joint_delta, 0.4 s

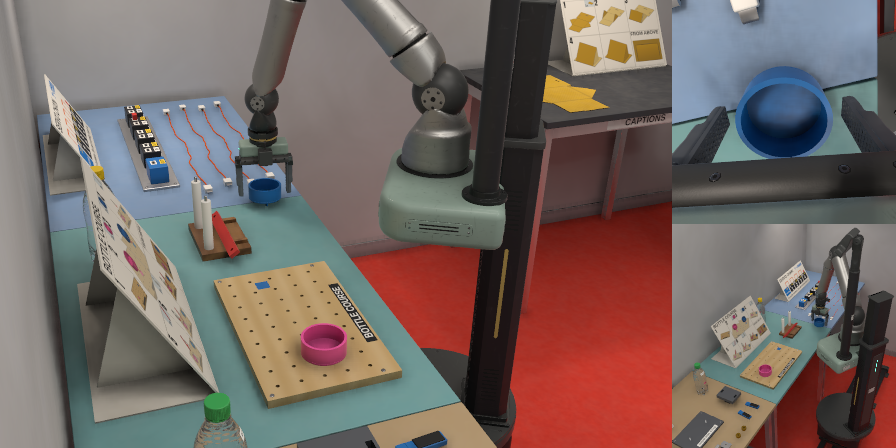R joints 12 39 4 125 -8 16 68, 439 -60 753, 0 0 -100, -93 -36 0, 102. Torso joints 488. Base. Camera -13 1597 1546, 15 -88 -46, -98 -17 1

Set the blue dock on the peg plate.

R500501500500500499500460 B500500500
